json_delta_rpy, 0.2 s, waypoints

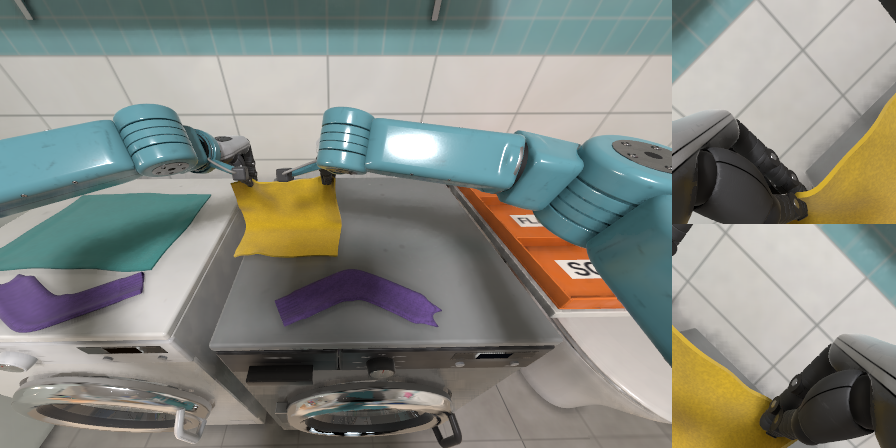R 655 20 146, 37 3 -93, 92 10 37, 0, tips 13 46 124, 21 44 124, 2 50 127. L 655 190 148, 37 -3 -93, -92 8 -37, 0, tips 15 -39 125, 22 -48 125, 3 -46 125. Base. Head 0 40. Camera 210 0 392, 76 0 -65, 0 -100 0

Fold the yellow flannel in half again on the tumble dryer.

{"right": {"position": {"x": 19.1, "y": 0.0, "z": -15.0}, "rotation": {"roll": 0.1, "pitch": -0.2, "yaw": 0.1}, "thumb": {"thumb_x": 6.4, "thumb_y": 33.3, "thumb_z": -17.4}, "index": {"index_x": -3.1, "index_y": -18.9, "index_z": -10.2}, "middle": {"middle_x": 3.1, "middle_y": -15.6, "middle_z": -8.7}}, "left": {"position": {"x": 19.0, "y": 0.0, "z": -16.0}, "rotation": {"roll": 0.0, "pitch": -0.2, "yaw": 0.0}, "thumb": {"thumb_x": 4.4, "thumb_y": -34.6, "thumb_z": -17.8}, "index": {"index_x": -3.8, "index_y": 22.4, "index_z": -11.5}, "middle": {"middle_x": 3.2, "middle_y": 10.7, "middle_z": -6.5}}, "base": {"forward": 0.0, "left": -0.1, "turn_left": 0.0}, "head": {"pan": 0.1, "tilt": 0.0}}
